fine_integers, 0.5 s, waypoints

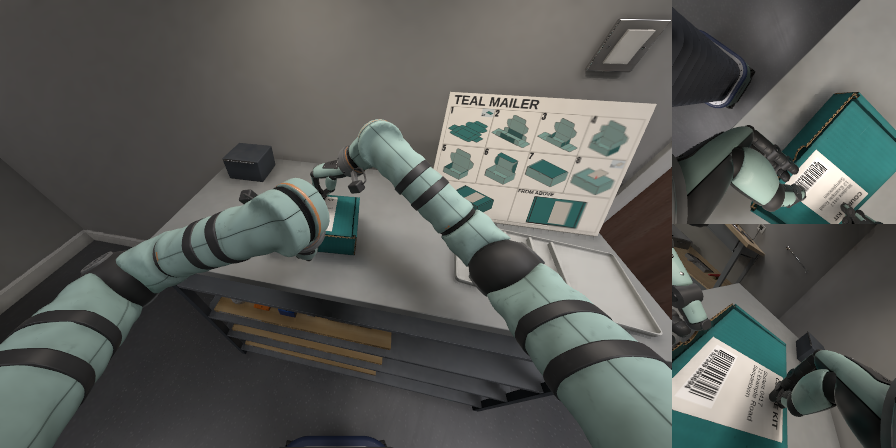R 647 33 918, 7 12 -99, 45 88 14, 0, tips 11 42 102, 17 37 103, 3 39 103. L 526 48 930, 92 -13 -38, 37 -6 93, 12, tips 12 -17 104, 18 -41 105, 3 -43 105. Base. Head 0 31. Camera 211 0 1268, 70 0 -71, 0 -100 0
64693,3334,91750,7327,30124,2098,0,1109,4160,10160,1749,3673,10337,320,3891,10305,52603,4835,93042,15740,13605,9195,1216,1175,-1711,10438,1834,-4094,10516,338,-4278,10529,0,0,0,-12,5486

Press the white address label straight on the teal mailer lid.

64699,3323,91307,7348,30157,2059,0,1839,7150,7942,1461,1561,8905,480,2801,9670,52311,10946,97463,15814,13265,9065,6376,1260,82,10449,1729,-7945,10541,331,-7968,10533,19,4,1,-33,5486
